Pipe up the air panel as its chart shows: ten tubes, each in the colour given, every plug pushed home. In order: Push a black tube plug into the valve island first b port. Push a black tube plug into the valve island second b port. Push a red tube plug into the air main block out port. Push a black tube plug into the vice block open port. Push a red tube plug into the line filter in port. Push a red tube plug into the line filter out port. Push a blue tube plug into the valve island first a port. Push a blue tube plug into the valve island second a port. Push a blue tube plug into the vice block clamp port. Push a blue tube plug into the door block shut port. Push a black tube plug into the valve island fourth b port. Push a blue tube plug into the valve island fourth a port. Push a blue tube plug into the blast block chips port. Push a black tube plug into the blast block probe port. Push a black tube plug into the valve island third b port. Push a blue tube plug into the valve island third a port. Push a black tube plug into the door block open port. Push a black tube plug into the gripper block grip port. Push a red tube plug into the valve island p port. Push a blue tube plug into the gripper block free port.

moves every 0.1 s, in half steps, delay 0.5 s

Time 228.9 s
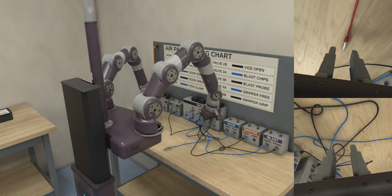C519 R570667592488596527411501455032e544553557 L502684676526594478565500576032e468571657

R407496489500428500500
R402494490500428500500
R399494488500428500500
R401494489500436500500e441484527
R406494491500446500500e444486524 Le499500502
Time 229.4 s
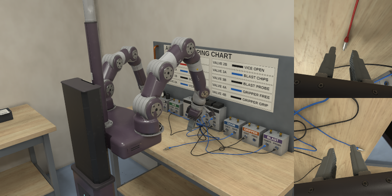C519 R547666591476596512458501409032e535549562 L502684676526594478565500576032e468571657

R427494493500462500500
R449496494500478500500
R476498496501490503500 L501498498
hold
R499498497
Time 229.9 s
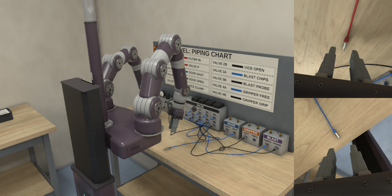C519 R522665589475597495521500402032e520545568 L502683676526594478565500576032e468570657

R499498497
hold
hold
Re496504492 L504524499500502500500
L508550501500504500500
